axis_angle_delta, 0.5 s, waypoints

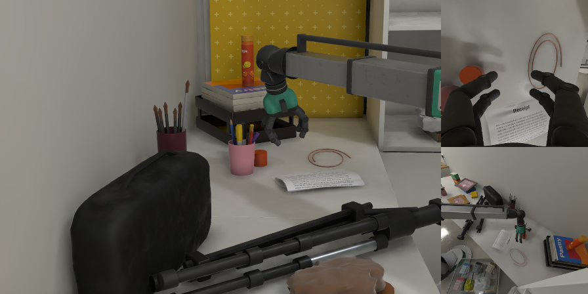R 591 -755 91, -19 -30 -94, -94 -22 26, 56, tips 19 -36 146, 18 36 147, -18 36 147, -18 -35 147. Camera 540 1089 592, 13 -95 -28, -99 -12 -3

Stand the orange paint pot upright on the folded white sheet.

position: 4.1 -1.4 -1.6; rotation: 0.34 -0.35 -0.87 32.5; gripper: 5.6; thumb: 0.0 0.0 0.0; index: 0.0 0.0 0.0; ring: 0.0 0.0 0.0
